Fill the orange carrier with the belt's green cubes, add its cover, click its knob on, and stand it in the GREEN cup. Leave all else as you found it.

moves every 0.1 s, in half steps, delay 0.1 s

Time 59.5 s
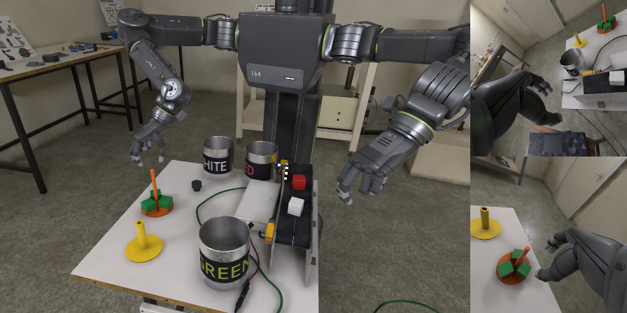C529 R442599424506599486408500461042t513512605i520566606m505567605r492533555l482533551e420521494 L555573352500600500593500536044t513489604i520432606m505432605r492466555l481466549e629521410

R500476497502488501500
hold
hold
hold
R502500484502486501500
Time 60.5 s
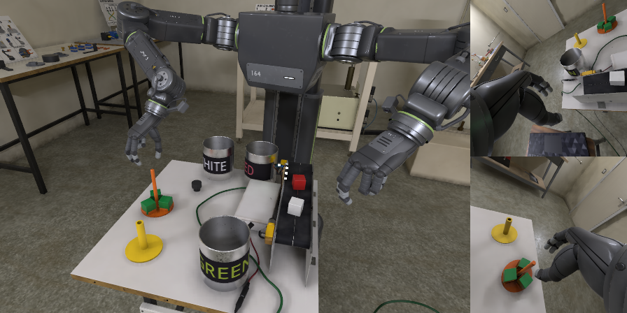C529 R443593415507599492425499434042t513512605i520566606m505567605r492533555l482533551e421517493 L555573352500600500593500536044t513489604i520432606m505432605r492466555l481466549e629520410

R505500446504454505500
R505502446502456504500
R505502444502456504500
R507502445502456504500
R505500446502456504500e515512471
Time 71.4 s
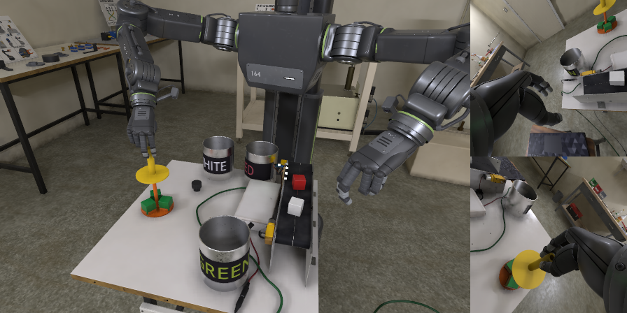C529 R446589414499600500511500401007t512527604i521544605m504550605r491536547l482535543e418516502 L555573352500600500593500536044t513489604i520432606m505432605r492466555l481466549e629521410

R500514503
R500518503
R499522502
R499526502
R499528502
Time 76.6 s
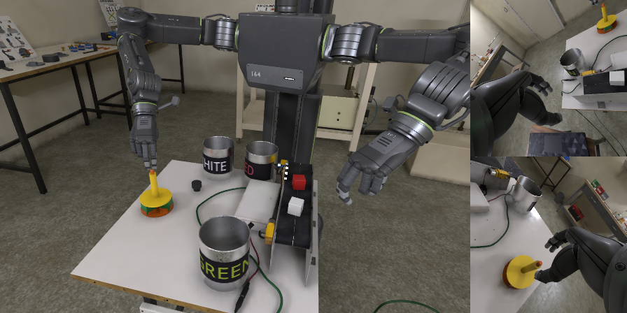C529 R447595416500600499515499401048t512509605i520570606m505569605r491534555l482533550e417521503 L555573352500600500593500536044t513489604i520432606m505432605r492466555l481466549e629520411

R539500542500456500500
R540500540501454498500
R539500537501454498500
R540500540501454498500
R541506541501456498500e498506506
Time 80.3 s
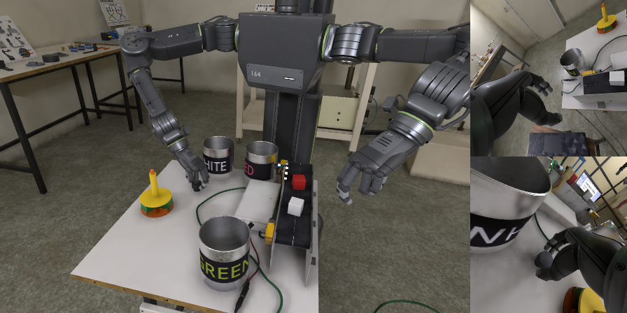C529 R471627437500600500583500444036t512514605i520563606m505562605r491534555l482533550e419539499 L555573352500600500593500536044t513489604i520432606m505432605r492466555l481466549e629520410

Rt500505500i500493500m500495500
Rt500505500i500493500m500494500
Rt500500499i500493500m500500499
Rt501513497i499494498m500494498r500500499l501500499
Rt503527492i498490496m499489495r500500498l501500498
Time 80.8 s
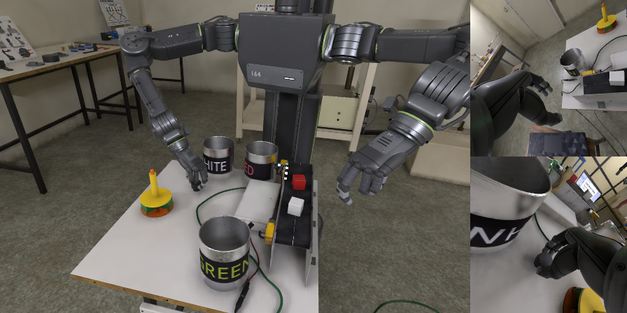C529 R471627437500600500583500444027t512516605i520555606m505557606r491534555l482533550e419539499 L555573352500600500593500536044t513489604i520432606m505432605r492466555l481466549e629520410

Rt503528491i498489495
Rt503525492i499489496r500500498l501500498
Rt502523493r500500498l500500498
Rr500500498
Ri498488496m500488495r500500498l500500498
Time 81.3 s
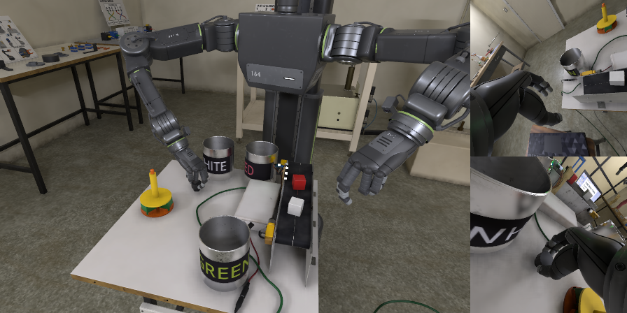C529 R471627437500600500583500444024t513520604i520556605m504557605r491534552l482533547e419539499 L555573352500600500593500536044t513489604i520432606m505432605r492466555l481466549e629520410

Rt502524492r500500498
hold
R500488503t502526491i498487496m500488495r500501498l500501498
R500470503r500501498
R502452501t502527491m500487495
R500442500i497486495r500501498l500501499e495468506
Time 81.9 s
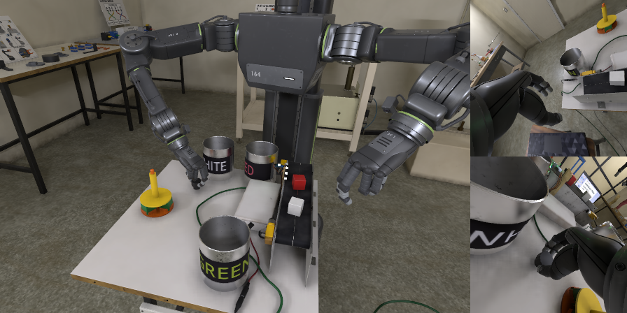C529 R471624437500600500583500444024t512520604i521555605m505557605r492534549l482534544e419539499 L555573352500600500593500536044t513489604i520432606m505432605r492466555l481466549e629520410

R498440496500506500500t503528490l500501499e494460508
R489440492500520500500i498485495m500486494r500501499e494464515
R482440487501532498500t503529489r500501499e492472524
R479440484500538500500e491472528
R479442484500540500500t503531487i497484494m500485493
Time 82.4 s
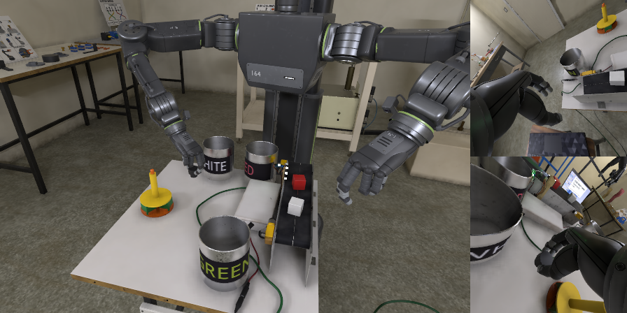C529 R469612435500600500576500435023t512520604i521555605m505557605r492536547l482535543e417531503 L555573352500600500593500536044t513489604i520432606m505432605r492466555l481466549e629520410

R480442483500540500500m500484493
R480442483500540500500i497483494
R478442483500540500500
R476450482498540499500
R471462478498542499500
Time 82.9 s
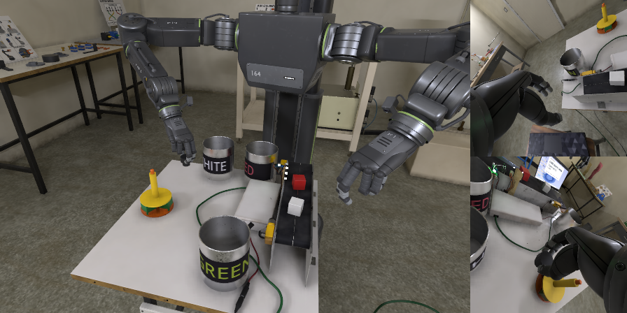C529 R465600431500600500554500416023t512520604i521555605m505557605r492536547l482535543e416526507 L555573352500600500593500536044t513489604i520432606m505432605r492466555l481466549e629520410

R470474477500544500500
R467480475500544500500
R467480475500546500500
R465480476499544502500t505531487
R468480476499544502500e502498491
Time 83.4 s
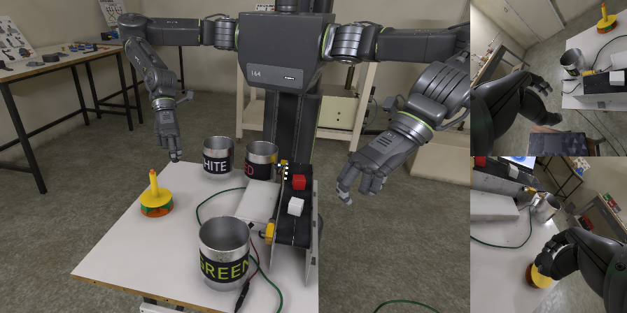C529 R458594426501600501525500403023t512520604i521555605m505557605r492536547l482535543e416525509 L554573352500600500593500536044t513489604i520432606m505432605r492466555l481466549e629520410

R468480476499544502500e504494485 Le497498498
R467482470499544502500
R463488467500542500500
R459496464500540500500 L500500503
R458498463500538500500
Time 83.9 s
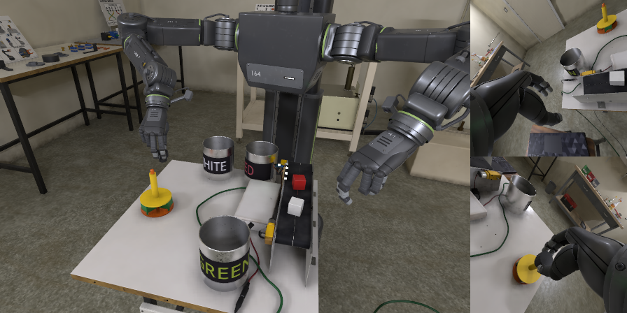C529 R451591419500600501493501400023t512520604i521555605m505557605r492536547l482535543e416525506 L555573352500600500593500536044t513489604i520432606m505432605r492466555l481466549e629520410

R465504471499532502500
R478516483499520502500
R489520494
hold
hold
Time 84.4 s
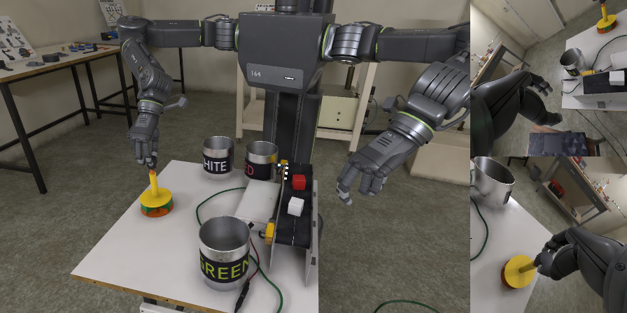C529 R445594414500600500476500403023t512520604i521555605m505557605r492536547l482535543e417527502 L555573352500600500593500536044t513489604i520432606m505432605r492466555l481466549e629520411

hold
R502500501
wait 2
R500500503
R500502503
R500506503t505531487i496483493
R500508503
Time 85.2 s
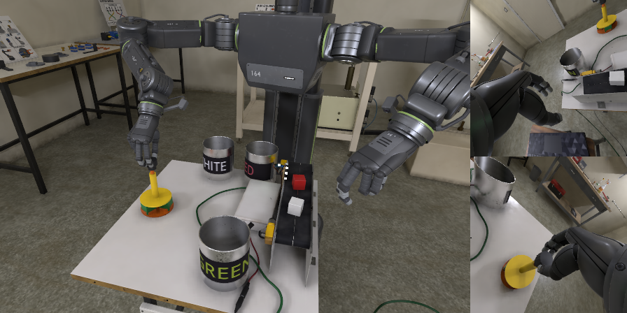C529 R445594414500600500476500403023t512520604i521555605m505557605r492536547l482535543e417528501 L555573352500600500593500536044t513489604i520432606m505432605r492466555l481466549e629520410

R499508502
R499506502
R499506502t502524492i499486496m500489496
R500506503t501523493i499487496m500490496
R500506503
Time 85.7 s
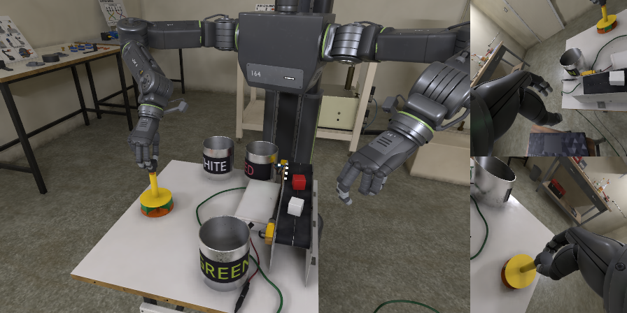C529 R445596414500600500476500403024t515520604i519556605m505556605r492536547l482535543e417528501 L555573352500600500593500536044t513489604i520432606m505432605r492466555l481466549e629520410

R500506503
R500508503
R502506501
R502504501
Rt501525492m499489496
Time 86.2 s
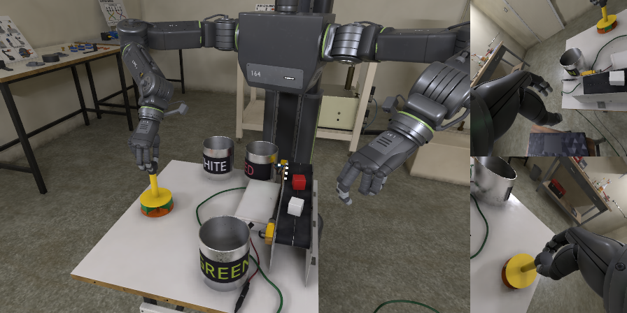C529 R445598414500600500476500403024t514519604i520555605m506556605r492536547l482535543e418529501 L555573352500600500593500536044t513489604i520432606m505432605r492466555l481466549e629520410

Rt501528490i498485495m499488495
Rt502531488i498484494m499486494
Rt502532487i498483494
Rm500485494
Rt501525492i498487496m500489496
R499502502t500523493i498488496m500490496
R499504502t501525492i498487496m499489496
R499506502t501528490i499485495m499488495
R499508502t502531488i499484494m500486494
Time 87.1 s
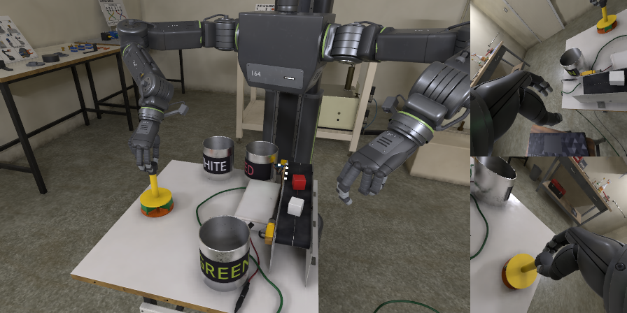C529 R445598414500600500476500403024t513519604i519555605m505556605r492536547l482535543e418529501 L555573352500600500593500536044t513489604i520432606m505432605r492466555l481466549e629520410

R499510502t502532488i498483494m500485494
hold
Rm499486494
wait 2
R499510502
R500512503
hold
R499514502
R499516502
hold
R500516503
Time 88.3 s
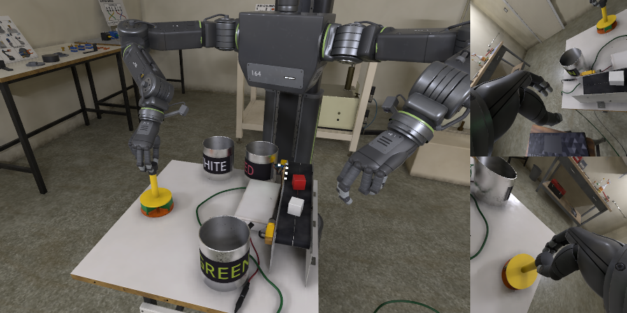C529 R445598414500600500476500403023t513519604i519555605m505556604r492536547l482535543e418530500 L555573352500600500593500536044t513489604i520432606m505432605r492466555l481466549e629520410

Re501498496
hold
hold
hold
hold
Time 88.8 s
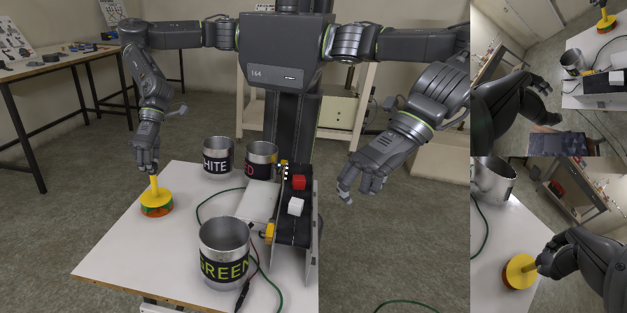C529 R445598414500600500476500403023t513519604i519554605m505556604r492536547l482535543e418529500 L555573352500600500593500536044t513489604i520432606m505432605r492466555l481466549e629520410

R498512503
R499508502
R499504502
R500500503
R500498503
R500494503
R500490503
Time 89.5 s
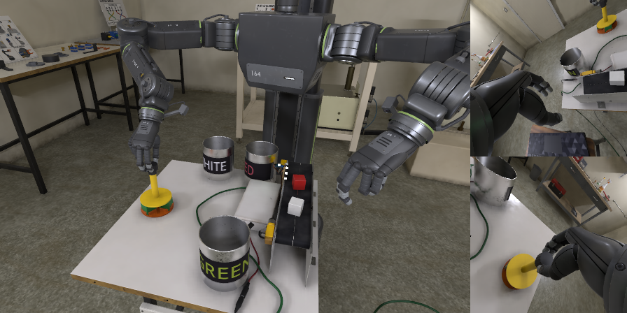C529 R445598414500600500476500403023t513519604i519555605m505556604r492536547l482535543e418529500 L555573352500600500593500536044t513489604i520432606m505432605r492466555l481466549e629520410

R500488503t503529489i498486495m499487495
Rt502523492i499489496m499489496
Rt502523493
R499496502
hold
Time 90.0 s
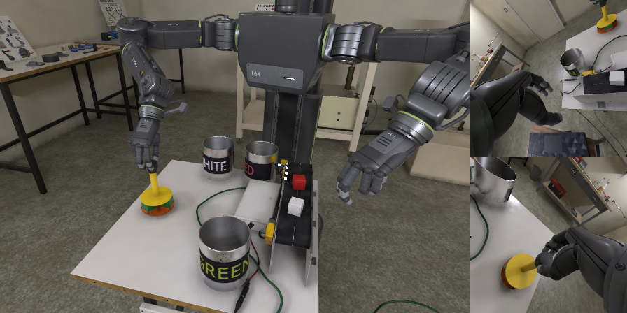C529 R445597414500600500476500403024t513519604i520555605m504556605r492536547l482535543e418528501 L555573352500600500593500536044t513489604i520432606m505432605r492466555l481466549e629520411

hold
Rt502525492i498488496
R500498503
Rt502526492m500488495
Rt502526491i498487496
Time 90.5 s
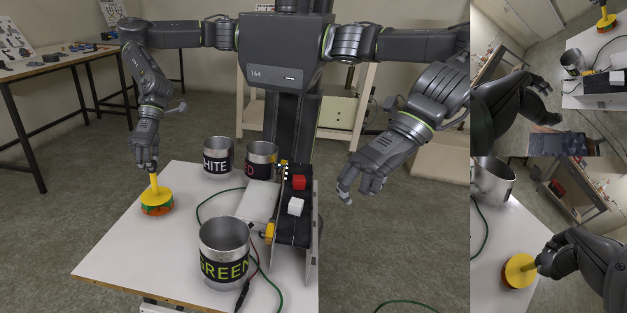C529 R445596414500600500476500403024t513519604i520555605m504556605r492536547l482535543e418528501 L555573352500600500593500536044t513489604i520432606m505432605r492466555l481466549e629520411

Rt502527491m500487495
hold
hold
Rt503528490i497486495m500486494
hold
